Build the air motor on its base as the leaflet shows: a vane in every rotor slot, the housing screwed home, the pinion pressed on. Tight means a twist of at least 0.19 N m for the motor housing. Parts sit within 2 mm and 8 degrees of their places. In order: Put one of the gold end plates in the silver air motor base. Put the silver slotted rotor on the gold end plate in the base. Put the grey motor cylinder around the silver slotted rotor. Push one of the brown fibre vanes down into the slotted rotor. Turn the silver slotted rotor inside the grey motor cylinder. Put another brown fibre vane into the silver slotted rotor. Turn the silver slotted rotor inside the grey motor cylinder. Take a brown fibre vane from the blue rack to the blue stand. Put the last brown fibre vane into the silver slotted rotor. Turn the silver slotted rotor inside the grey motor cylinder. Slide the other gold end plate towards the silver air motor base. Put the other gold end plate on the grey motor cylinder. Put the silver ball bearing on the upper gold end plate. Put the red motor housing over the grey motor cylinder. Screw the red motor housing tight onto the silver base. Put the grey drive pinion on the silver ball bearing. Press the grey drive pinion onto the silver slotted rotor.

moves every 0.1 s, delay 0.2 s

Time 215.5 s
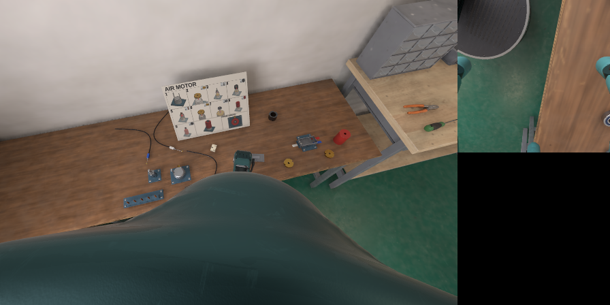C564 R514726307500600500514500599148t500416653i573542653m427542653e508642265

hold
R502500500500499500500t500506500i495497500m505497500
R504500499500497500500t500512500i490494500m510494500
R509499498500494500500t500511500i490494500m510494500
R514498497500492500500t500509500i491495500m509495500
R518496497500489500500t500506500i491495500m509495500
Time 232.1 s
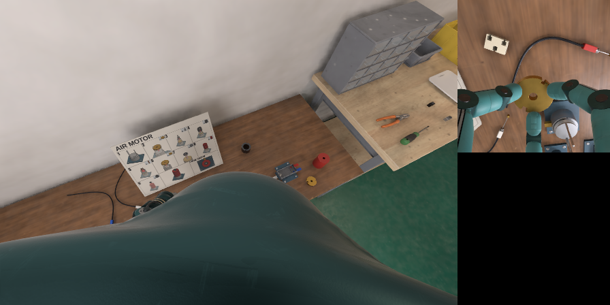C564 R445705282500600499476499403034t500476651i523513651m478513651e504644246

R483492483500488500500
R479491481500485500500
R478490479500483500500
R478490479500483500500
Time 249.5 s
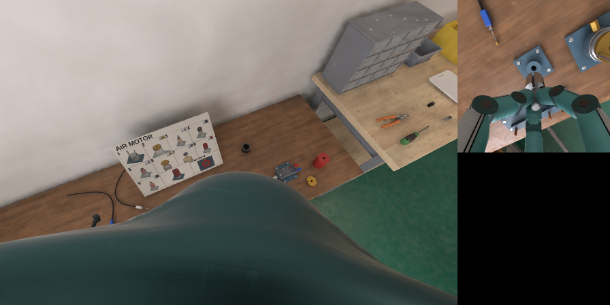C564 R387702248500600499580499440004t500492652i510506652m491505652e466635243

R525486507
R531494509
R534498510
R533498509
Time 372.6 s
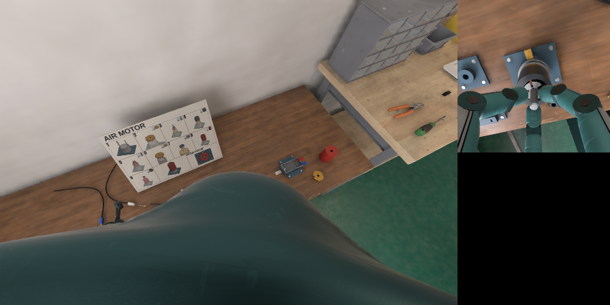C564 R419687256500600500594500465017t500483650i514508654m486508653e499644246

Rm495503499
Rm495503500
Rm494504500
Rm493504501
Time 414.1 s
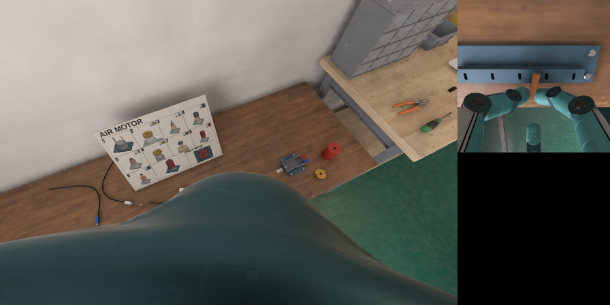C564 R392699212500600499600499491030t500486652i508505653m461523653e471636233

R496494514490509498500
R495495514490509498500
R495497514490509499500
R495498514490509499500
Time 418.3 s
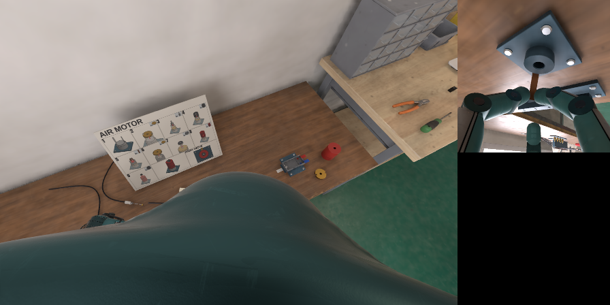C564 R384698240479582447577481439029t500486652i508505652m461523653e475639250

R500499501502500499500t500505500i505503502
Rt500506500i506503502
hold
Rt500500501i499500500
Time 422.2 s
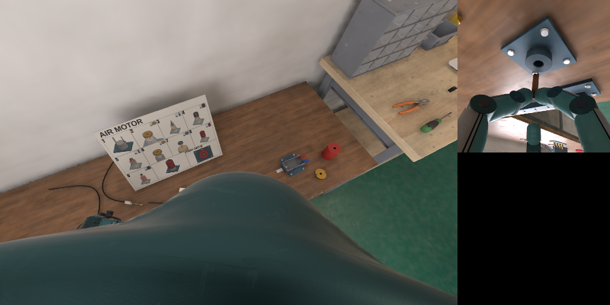C564 R385695242480584450577482438028t500490652i509505653m461523653e475639250

R500499500
R500499500
hold
hold
hold
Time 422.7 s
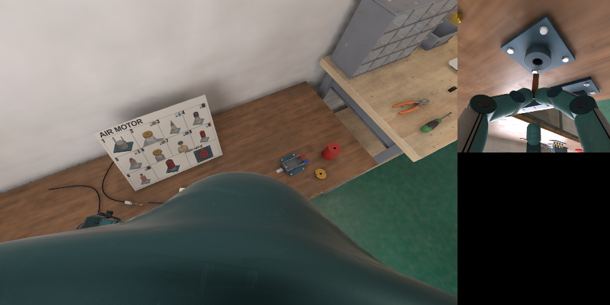C564 R385695242480584450577482438028t500490652i509505653m461523653e475639250

hold
R500499500
R500498500
R500498500
R501498500
R501497500
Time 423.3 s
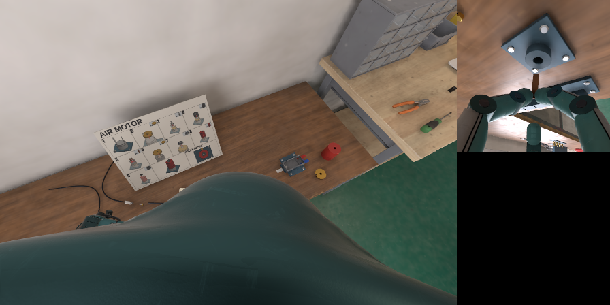C564 R385694242480584450577482438028t500490652i509505653m461523653e475639250

R500497501
R500498502
R500498503
R501498503
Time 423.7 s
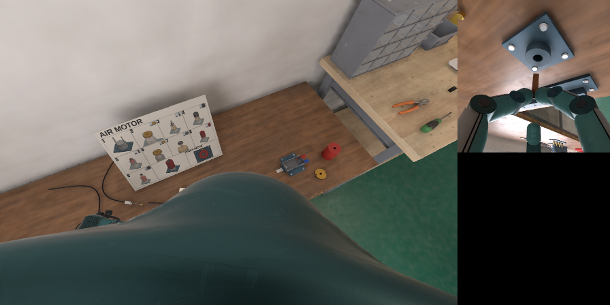C564 R385693242480584450577482438028t500490652i509505653m461523653e475639250

R501499504
R502499504
R502500505
R502500505
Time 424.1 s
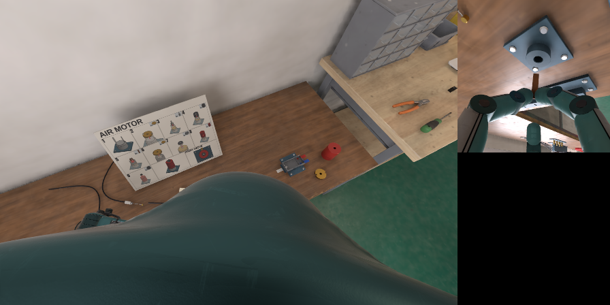C564 R385693244480584450577482438028t500490652i509505653m461523653e476639250

R501501505
R501500504
R501500504
R501500504
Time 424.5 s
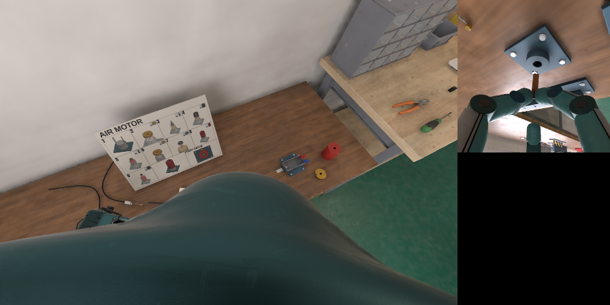C564 R386693246480584450577482438028t500490652i509505653m461523653e476639251

R501500504
R501500504
R501500503
R502500502
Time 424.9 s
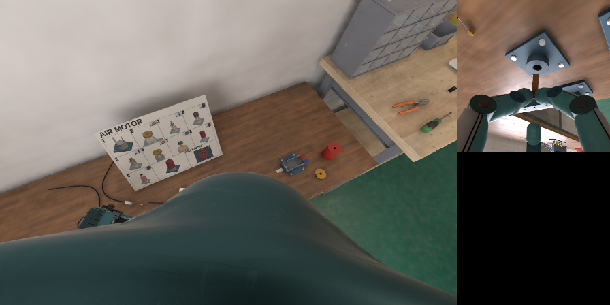C564 R386693247480584450577482438028t500490652i509505653m461523653e476639252

hold
R501500501
hold
hold
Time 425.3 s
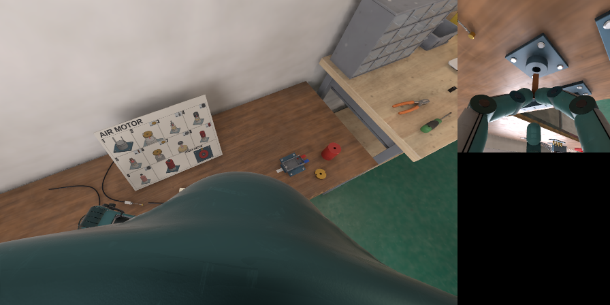C564 R387693248480584450577482438028t500490652i509505653m461523653e476639252

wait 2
R500501500
hold
R500502501
R500502501
R500503500
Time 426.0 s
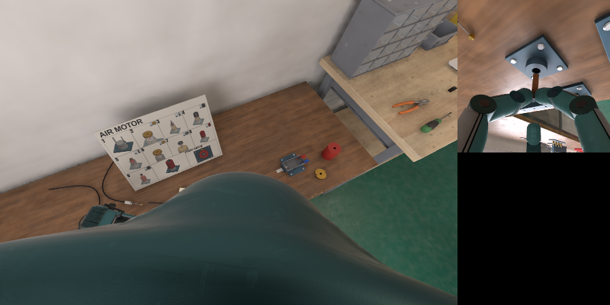C564 R387693248480584450577482438028t500490652i509505653m461523653e476639252

hold
hold
R500501500
hold
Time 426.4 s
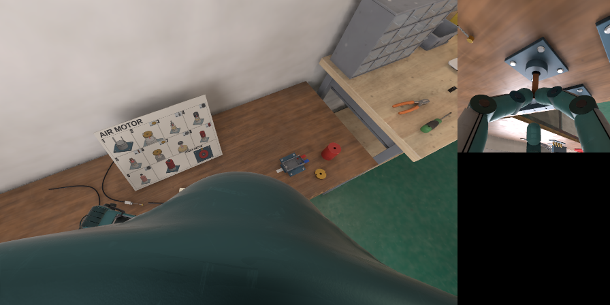C564 R387694248480584450577482438028t500490652i509505653m461523653e476639252

hold
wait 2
R501501500
R500502500
R500504500
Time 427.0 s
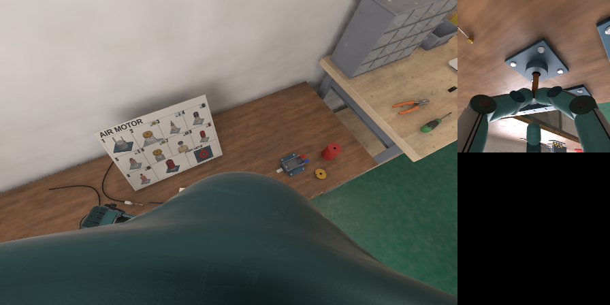C564 R387694248480584450577482438028t500490652i509505653m461523653e476639252

R500504500
R500503500
R500502500
R499502500
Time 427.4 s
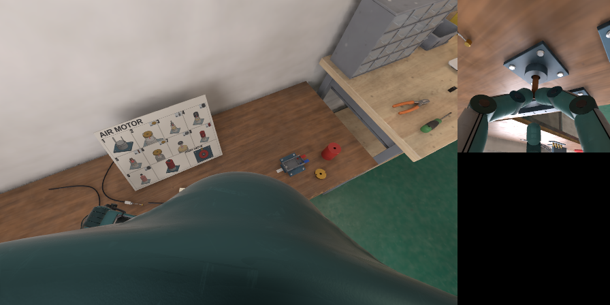C564 R387696248480584450577482438028t500490652i509505653m461523653e476639252

hold
hold
hold
R501500500501500500500
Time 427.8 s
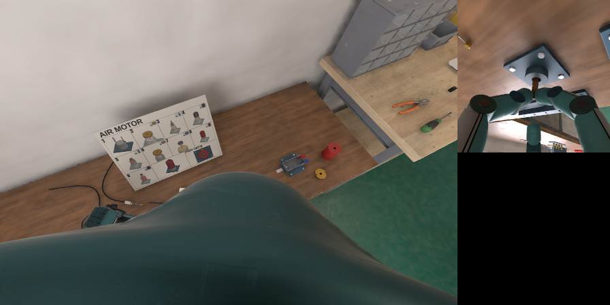C564 R387696248480584450577482438028t500490652i509505653m461523653e476639252

hold
R500500500502500499500
R500500500503500499500
R500499499505500498500
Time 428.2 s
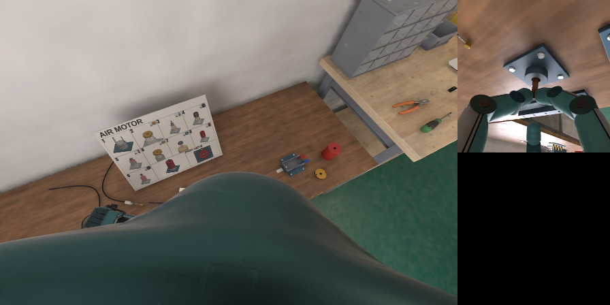C564 R387696248480585451577482438028t500490652i509505653m461523653e476639252

R500500498506500497500
R499499498507500497500
R499500499508500497500
R499499499509500497500
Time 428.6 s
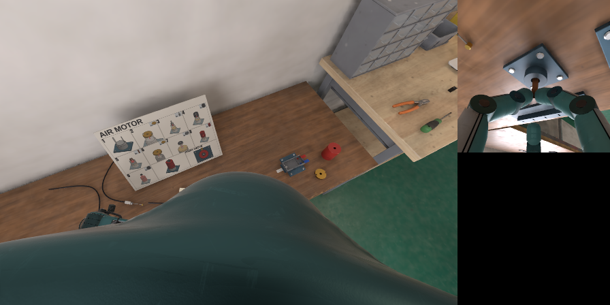C564 R387696248483589457576484437028t500490652i509505653m461523653e475639251

R499500498510501496500
R499500498510502496500
R500500498510505495500
R500500498510507495500
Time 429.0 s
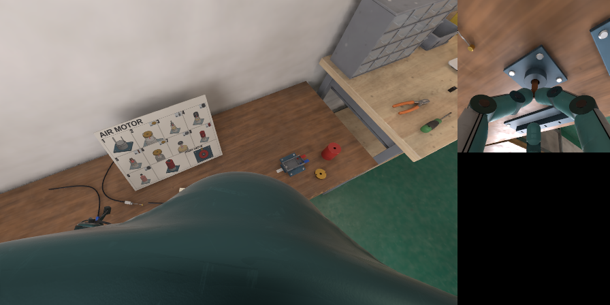C564 R387697248487594470575489435028t500490652i509505653m461523653e473638249

R499500498510509495500
R499501499509511495500
R499500499509513494500
R499500499508515494500
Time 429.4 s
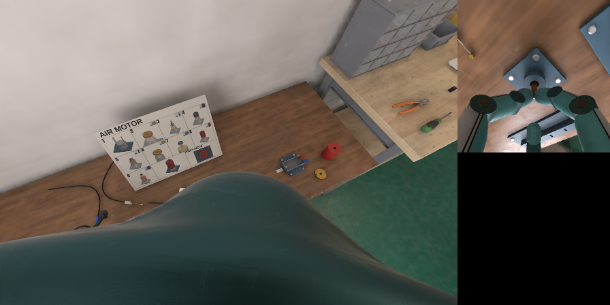C564 R386697248491598484567494426028t500490652i509505653m461523653e470637245

R498500498507516495500
R499500499505517496500
R499500500504517496500
R499500500503517497500
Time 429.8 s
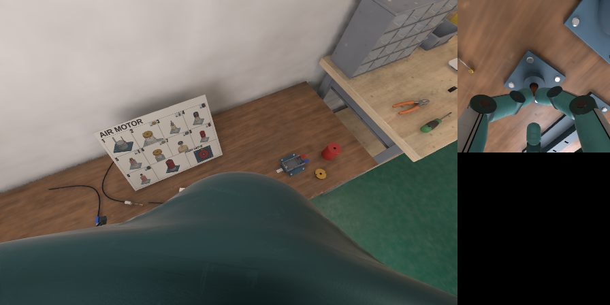C564 R386697247497600496549498413028t500490652i509505653m461523653e463633242

R499500500502518498500
R499499501501518499500
R499499501500518499500
R499500500500517500500
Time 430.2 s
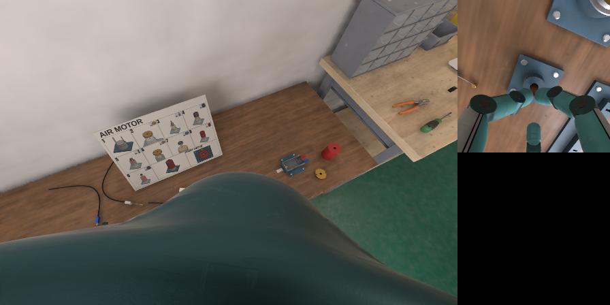C564 R386697248500600500525500403028t500490652i509505653m461523653e456628239

R499500500500516500500
R500500501500515500500
R500499501500514500500
R500500501500513499500
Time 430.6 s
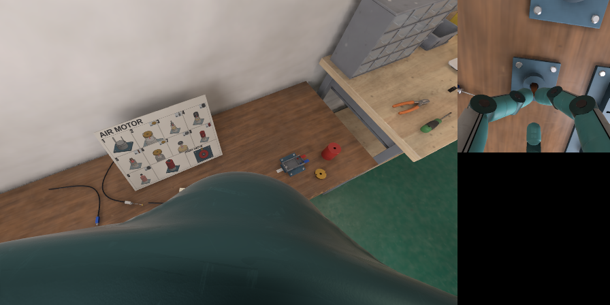C564 R385697248500600500502500400028t500490652i509505653m461523653e450624238

R500500501500510499500
R500499501500508500500
R500499500500506500500
R500500500500504500500
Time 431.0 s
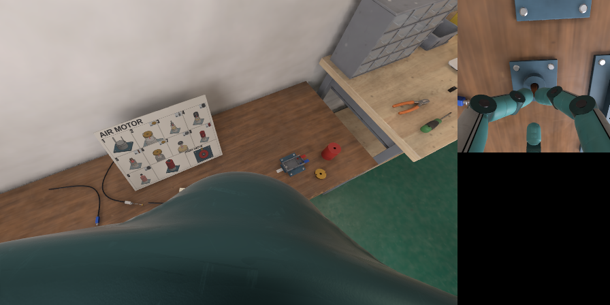C564 R385697248500600500485500401028t500490652i509505653m461523653e445619238

hold
hold
hold
hold
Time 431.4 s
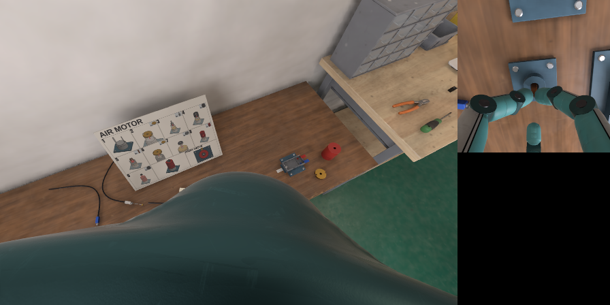C564 R385697248500600500480500402028t500490652i509505653m461523653e444618238

hold
Rt500496499i504502500
hold
Rt500496499
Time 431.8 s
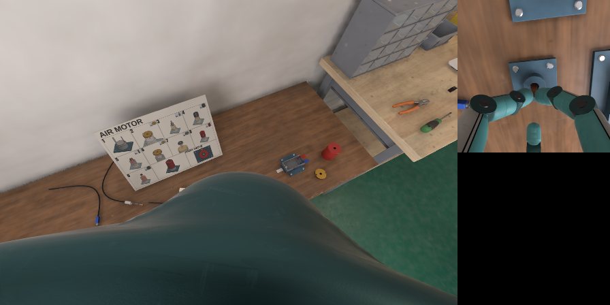C564 R385697248500600500480500402028t500490652i509505652m461523653e444618238

Rt500495499i504502500
Rt500494500i504502500
Rt500493501
Rt500492501i504502499
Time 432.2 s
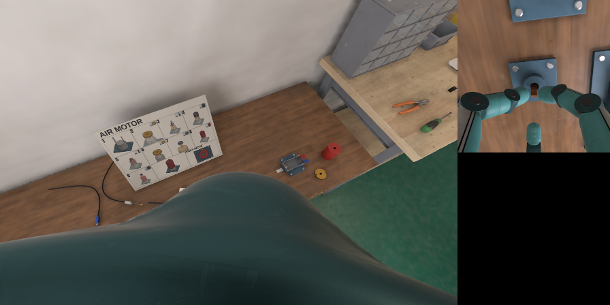C564 R385697248500600500480500402035t500484651i514508652m461523653e444618238

Rt500492501i504502499
Rt500493501
Ri505503501
Ri506503501
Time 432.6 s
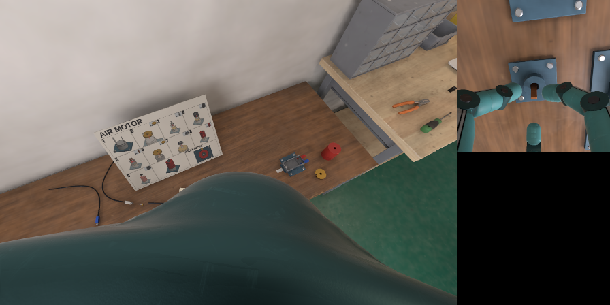C564 R385697248500600500480500402045t500474652i518510651m461523653e444618238

Ri506503501
hold
R500500500500498500500
R500500499500494500500
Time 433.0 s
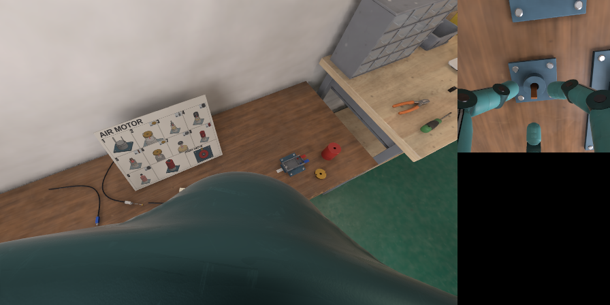C564 R385697248500600500480500402052t500471653i524514652m461523653e444618238

R501500499500489500500
R501500499500485500500
R501500500500483500500
R501501500500482500500
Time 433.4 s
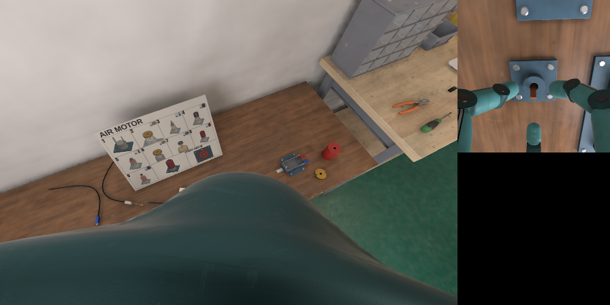C564 R386697248500600500491500400052t500471653i525514653m461523653e446620238

R501501500500481500500
R501500500500480500500
R501500500500480501500
R501500500500481501500
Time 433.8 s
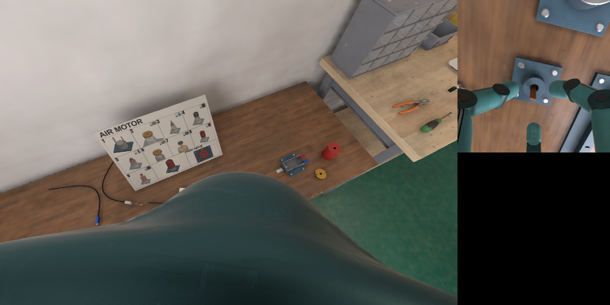C564 R386697248501600500517500401052t500471653i525514653m461523653e452625239

R501500500500481500500
R501500499500481500500
R501501499499480500500
R501501500499480500500
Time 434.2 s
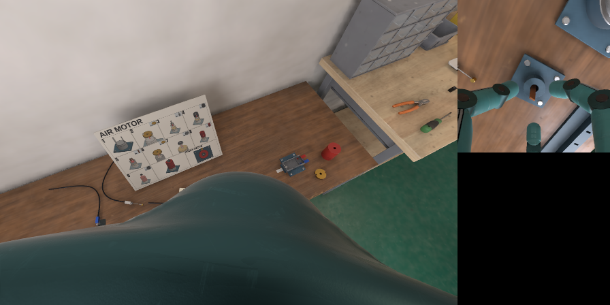C564 R386697248501600500544500410052t500471653i525514653m461523653e458630240

R500500500500481500500
R501501499500481501500
R501501499500481501500
R501501499500481500500
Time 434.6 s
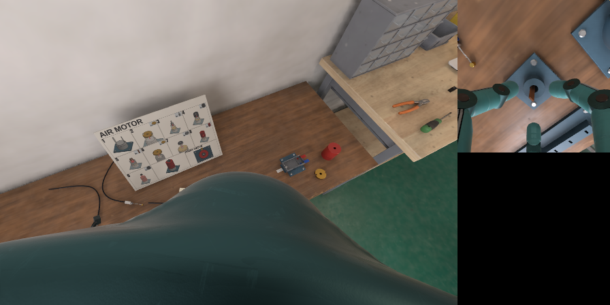C564 R386697248501600500567500426052t500471653i525514653m461523653e463633241

R500500499500481500500
R501501500500481500500
R501501500500480500500
R501500500499481500500
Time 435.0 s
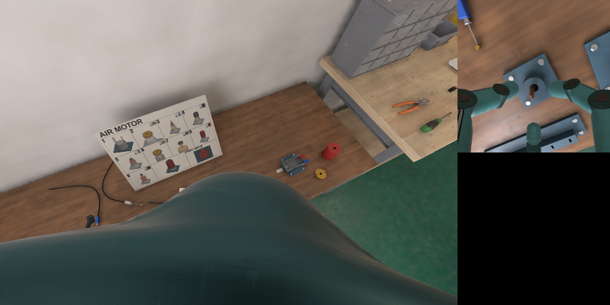C564 R387698247501600500585500447052t500471653i525514653m461523653e466635242

R501500500499483500500
R501500500500485500500
R500500499500489501500
R500500500500493500500
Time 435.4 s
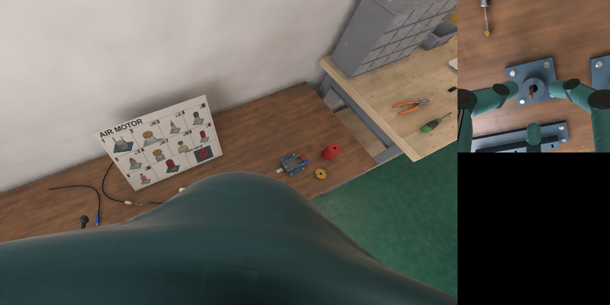C564 R387698247501600500595499470052t500471653i525514653m461523653e469636244

hold
R500500500500499500500
hold
hold
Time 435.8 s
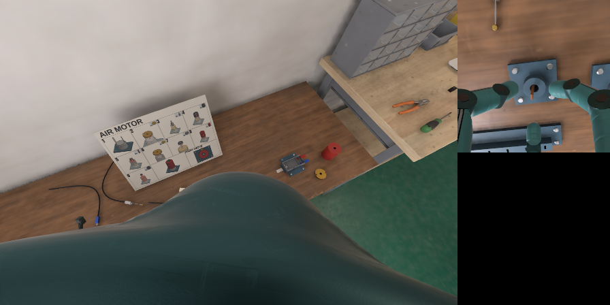C564 R387698247500600500598500479052t500471653i525514653m461523653e470637245

R499500500
R499501500
R499502500
R500502500
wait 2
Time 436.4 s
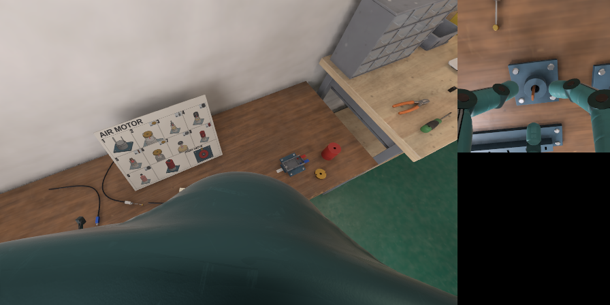C564 R387698247500600500598500479052t500471653i525514653m461523653e470636245

Rt500505502i496498501
hold
hold
Rt500505501i496498501
Rt500505501i496498501
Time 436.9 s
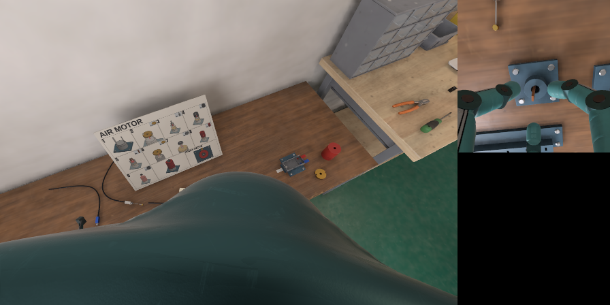C564 R387699247500600500598500479048t500475654i523513653m461523653e470636245

Rt500506500
Rt500508499i496498501
Rt500509498i496498501
Rt500509498i495497500
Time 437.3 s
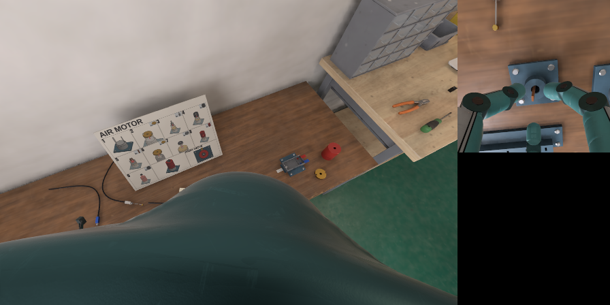C564 R387699247500600500598500479041t500481655i519511655m461523653e470636245

Ri494497498
Ri493496498
Ri493496498
hold
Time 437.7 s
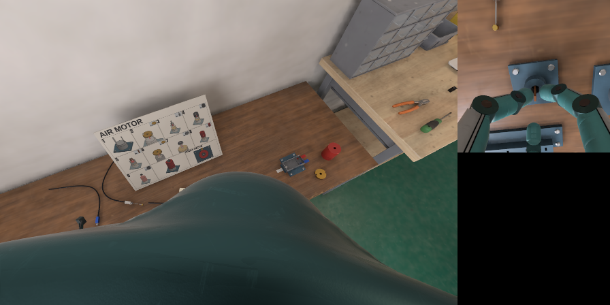C564 R387699247500600500598500479031t500491653i514508655m461523653e470636245

Rt500500499i495497498
Ri494496497
Rt500501498i494496496
hold
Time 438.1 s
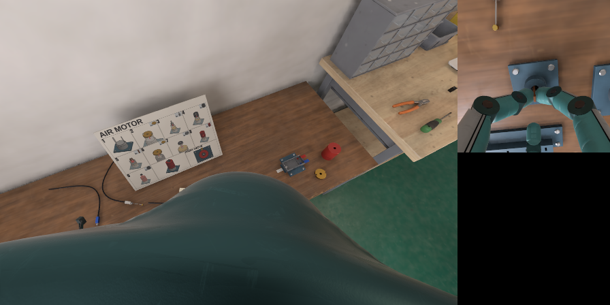C564 R387699247500600500598500479027t500491653i509505654m461523653e470636245

Rt500503498i494497496
Rt500504499
R500499500t500505500
R500498500
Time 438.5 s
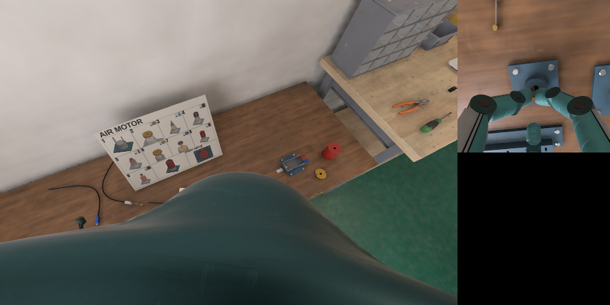C564 R387699247500600500598500479026t500491652i507504652m461523653e470636245

R500497500
R500496500
R500496500
R500497500
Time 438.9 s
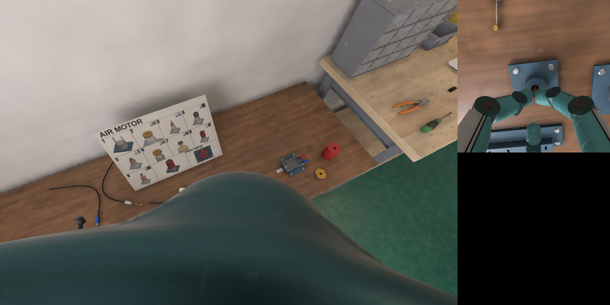C564 R387698247500600500598500479026t500492653i508505653m461523653e470636245

R500498500
hold
hold
hold
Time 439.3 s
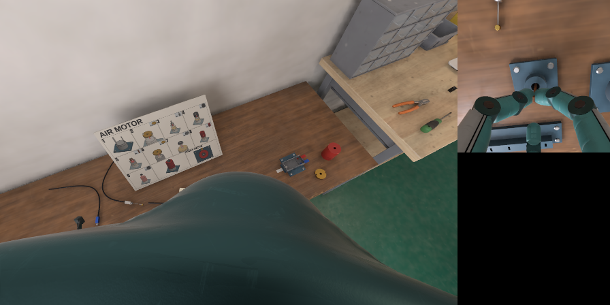C564 R387697247500600500598500479026t500492653i508505653m461523653e470637245

R501497500
R501494500500501501500
R500489500501502501500
R500485500501503501500
R502480500501505501500
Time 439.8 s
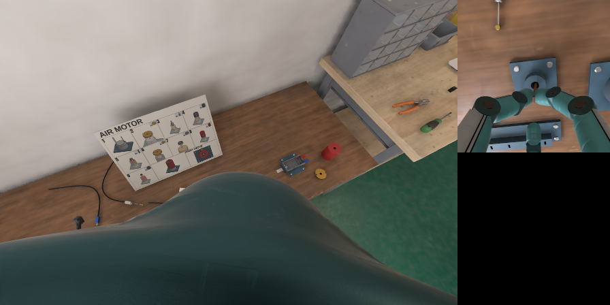C564 R387696247500600500598500478026t500492653i508505653m461523653e470637245

R505477501501506501500
R509475502501508501500
R512475503500511500500
R516476502500512500500
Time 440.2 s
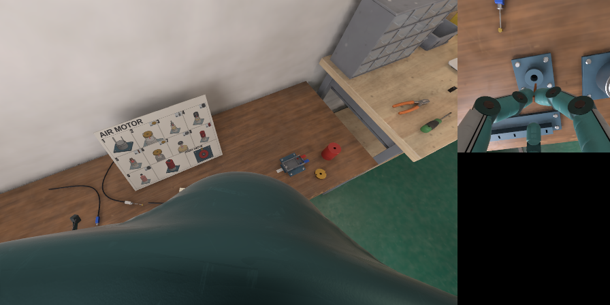C564 R388688247498600502596502472026t500492653i508505653m461523653e471637244

R518477502500512501500
R520478502501513501500
R520479502501514501500
R521483501500514500500
